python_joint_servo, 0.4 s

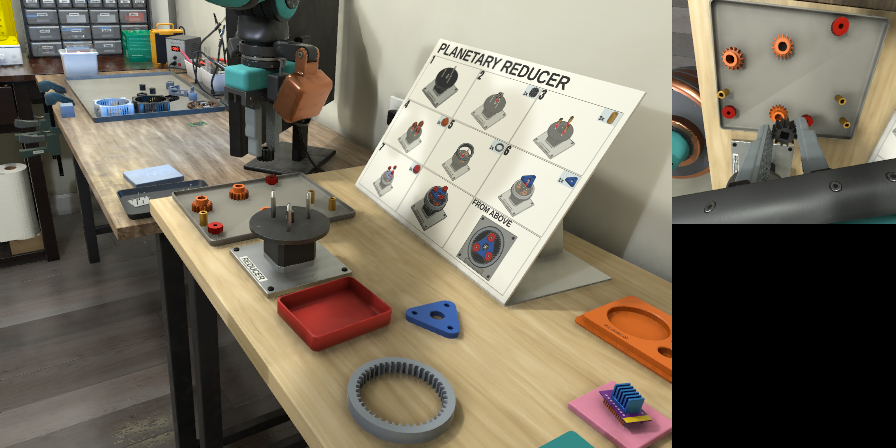R joints -43 2 102 0 76 108, 505 420 122, 0 0 -100, 90 43 0, 26. Camera 255 -378 394, 39 81 -43, 91 -41 5
arm.servo_j([-0.756, 0.032, 1.776, 0.003, 1.330, 1.884])
arm.gripper.move(0.026)

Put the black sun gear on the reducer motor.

arm.servo_j([-0.615, -0.109, 1.859, -0.001, 1.389, 1.615])
arm.gripper.move(0.000)
